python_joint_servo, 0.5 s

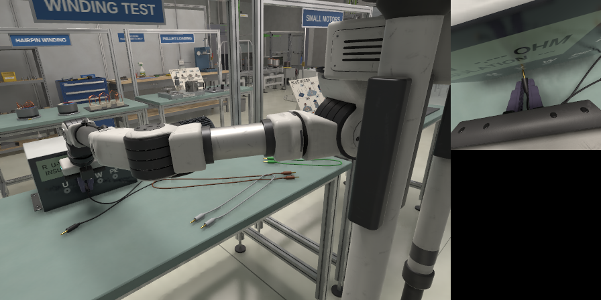R joints -64 87 92 60 -90 -62 4, 881 364 59, 42 0 -91, -1 -100 0, 12. Torso joints 670. Base. Camera -5 483 442, 75 -57 -34, -62 -78 -5
arm.servo_j([-1.115, 1.523, 1.606, 1.054, -1.578, -1.080, 0.078])
arm.gripper.move(0.012)
torso.move(0.670)
base.move(0.000, 0.000, 0.000)

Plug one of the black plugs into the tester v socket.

arm.servo_j([-1.027, 1.512, 1.584, 0.912, -1.587, -1.091, 0.136])
arm.gripper.move(0.000)
